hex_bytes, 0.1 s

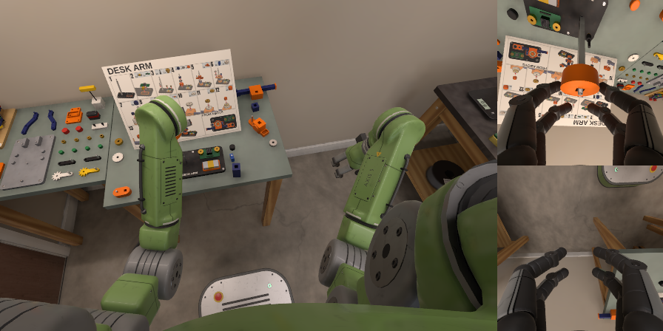R 307 654 360, -3 98 18, -98 1 -18, 39, tips 19 -28 147, 18 28 147, -18 27 147, -18 -27 147. L -236 551 451, -27 76 59, -90 0 -43, 52, tips 18 33 147, 18 -35 147, -18 -21 145, -18 20 145. Base. Camera 784, 0 87 49, 100 0 0

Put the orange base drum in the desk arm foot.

800800800800800800AED80080080080080080080080080080080080084D7FF84E800800800B4C8008178068007E78068007DB804800825807800800800
